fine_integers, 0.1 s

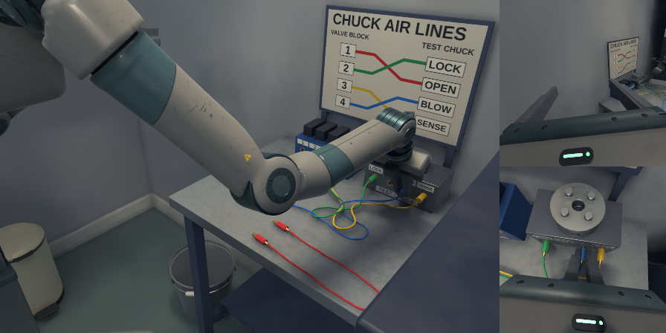R 751 -483 55, 51 1 -86, 1 -100 0, 14. L 589 321 365, 84 -54 -7, -54 -84 -2, 128. Base. Camera -135 -795 629, 62 61 -50, 69 -72 -2
75103,-48324,5536,-30252,-144,-8307,1371,58869,32055,36546,19724,-5990,18474,12800,0,0,0

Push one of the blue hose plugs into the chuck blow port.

76267,-48354,5641,-30219,-152,-8471,0,58906,32065,36522,19710,-5976,18478,12800,-2,0,-2
